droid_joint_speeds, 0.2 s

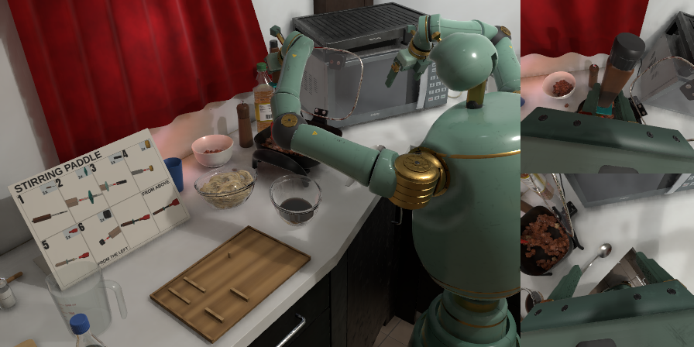R joints 126 46 -77 123 145 -136 -38, 441 -202 1193, 48 -12 -87, -26 -96 -1, 98. L joints 111 24 -70 76 85 -81 59, 706 100 1254, 80 -25 -54, -30 -95 0, 26. Torso joints 291. Base. Camera -498 1089 1801, 69 -51 -51, -63 -77 -8

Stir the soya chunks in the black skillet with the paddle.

[0.00, -0.01, 0.00, 0.00, 0.00, 0.00, 0.01, 0.11, 0.02, 0.28, 0.20, 0.41, 0.22, 0.05, -0.25, 1.00, 0.000, 0.000, 0.000, 0.00]
